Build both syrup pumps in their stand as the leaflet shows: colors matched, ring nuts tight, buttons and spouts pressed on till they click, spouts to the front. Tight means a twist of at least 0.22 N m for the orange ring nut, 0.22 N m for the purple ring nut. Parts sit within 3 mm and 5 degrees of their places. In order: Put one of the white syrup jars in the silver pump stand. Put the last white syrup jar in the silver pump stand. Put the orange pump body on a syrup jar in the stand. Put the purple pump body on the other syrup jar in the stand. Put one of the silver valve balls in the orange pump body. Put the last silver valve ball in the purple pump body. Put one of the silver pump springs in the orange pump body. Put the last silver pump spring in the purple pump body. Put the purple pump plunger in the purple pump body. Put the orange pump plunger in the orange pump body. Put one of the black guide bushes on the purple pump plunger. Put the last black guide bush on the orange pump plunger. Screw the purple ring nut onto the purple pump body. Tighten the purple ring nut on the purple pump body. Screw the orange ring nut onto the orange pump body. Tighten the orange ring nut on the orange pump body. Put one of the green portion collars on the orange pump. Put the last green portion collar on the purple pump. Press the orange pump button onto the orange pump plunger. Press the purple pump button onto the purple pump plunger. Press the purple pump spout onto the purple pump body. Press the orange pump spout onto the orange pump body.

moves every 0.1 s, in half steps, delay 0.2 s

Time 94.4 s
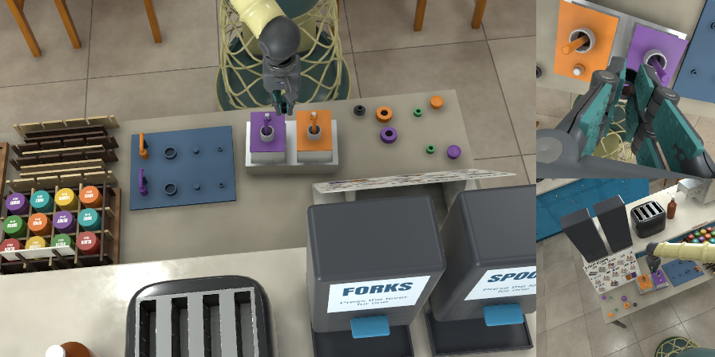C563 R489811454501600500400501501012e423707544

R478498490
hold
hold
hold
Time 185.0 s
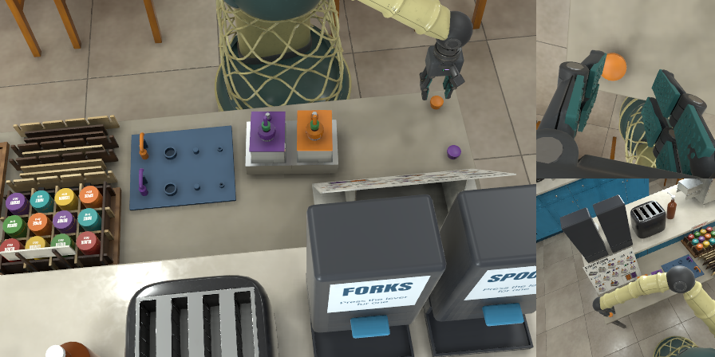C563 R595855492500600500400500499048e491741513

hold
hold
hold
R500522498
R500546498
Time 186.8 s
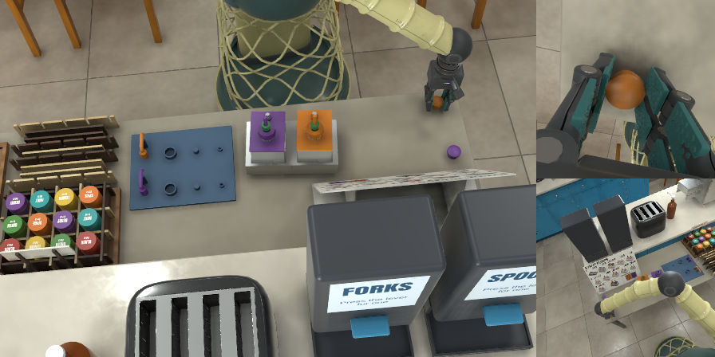C563 R597868493500600500400500500032e497746512

R500500500
hold
hold
hold
R479474491e471486493
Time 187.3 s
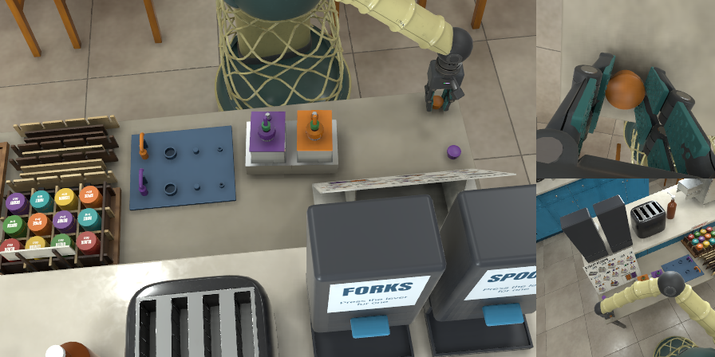C563 R597868493500600500400500500032e497746512

R457446479e445470491
R436434469e427460490
R425438463e420460491
R422440459e416462492
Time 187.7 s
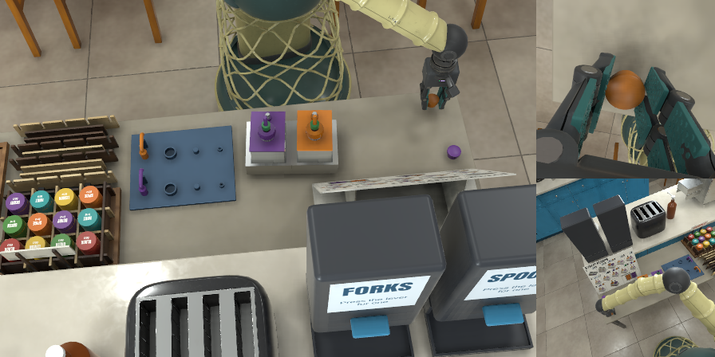C563 R589859489501600499400501500032e487741511

R418438458e414464494
R416438458e413466498
R416440458e415470500
R417440460e416474502
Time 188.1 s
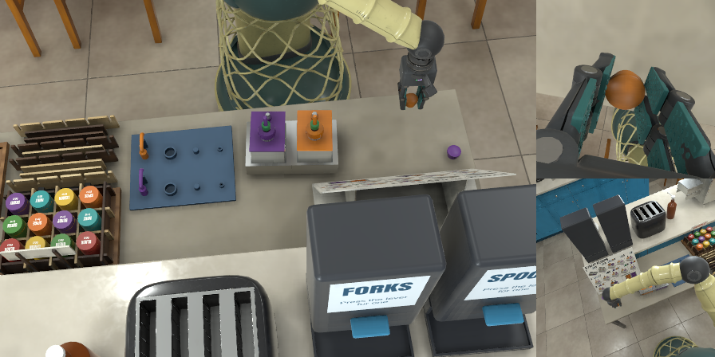C563 R571846480501600499400501500032e468732510

R417438460e416476504
R418438458e418478505
R420438458e422480507
R420438458e423484510
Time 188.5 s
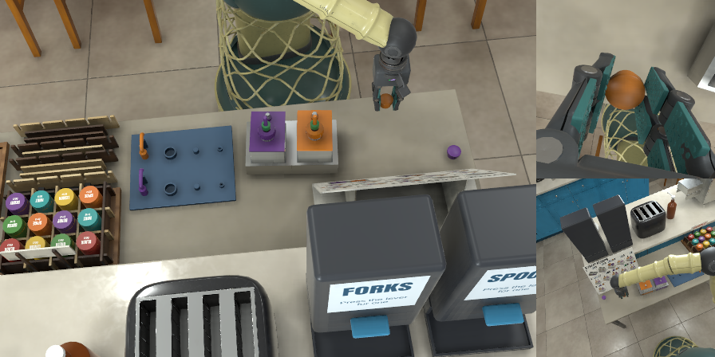C563 R553832471501600500400501500032e449727510

R417440460e423488512
R416440458e425490512
R416444458e429492513
R414456455e430498509
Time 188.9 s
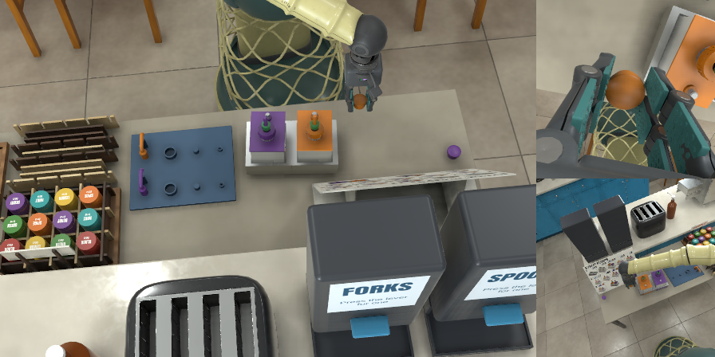C563 R535819462501600500400501500032e431724513

R414470455e434504505
R429484464e449506504
R446492473e463504504
R472494485e481502503
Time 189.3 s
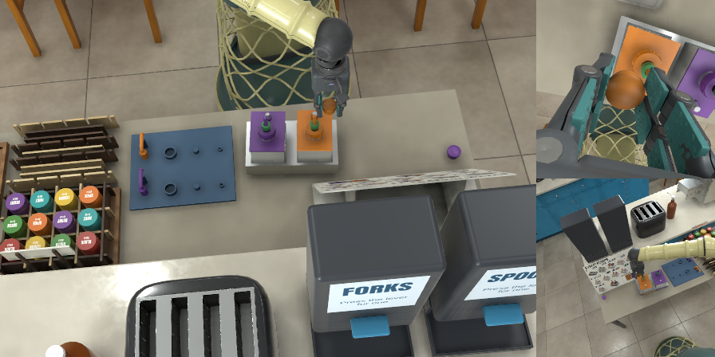C563 R516812453501600500400501500032e417725514

hold
hold
hold
hold
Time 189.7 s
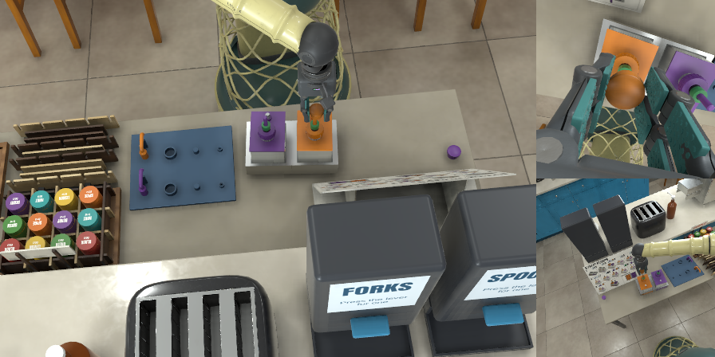C563 R513811451500600500400500500032e414725515

hold
R498518512
R496532522
R497532520
R498522512
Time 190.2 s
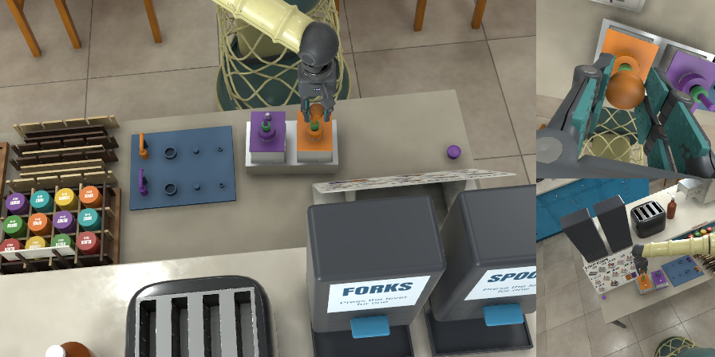C563 R512814453500600500400500500032e414725515

R501518504
R502516502
R500514502e497508491
R500514500
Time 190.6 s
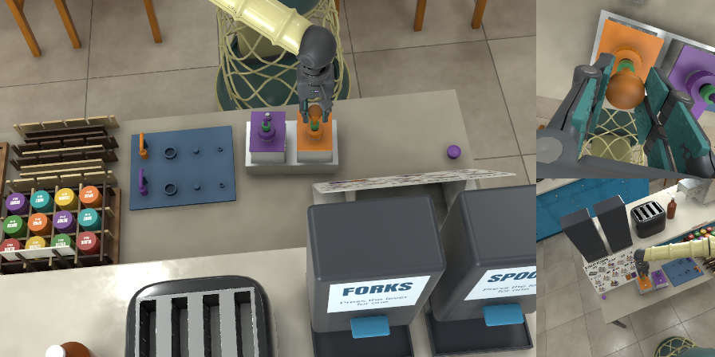C563 R512819455500600500400500500032e414725515

R500514500
R502514500
R502514500
hold
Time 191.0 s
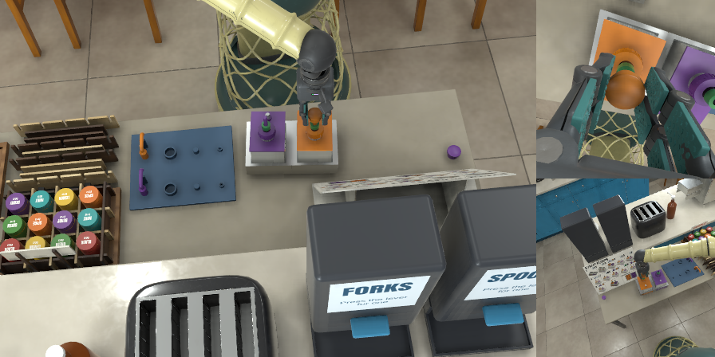C563 R512821455500600500400500500032e414726514

hold
R500504500
R500498500
R502496500
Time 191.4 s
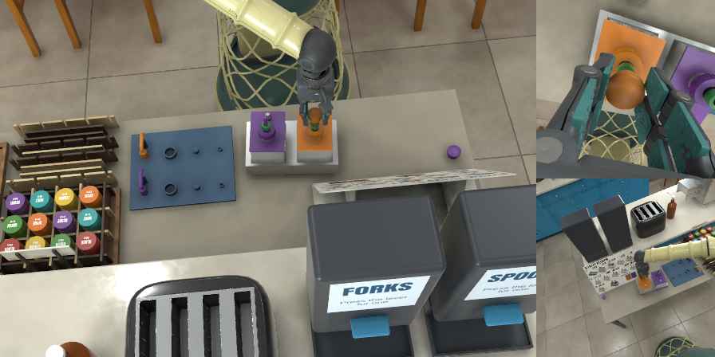C563 R512821455500600500400500500032e414726514

hold
R500496502
hold
hold
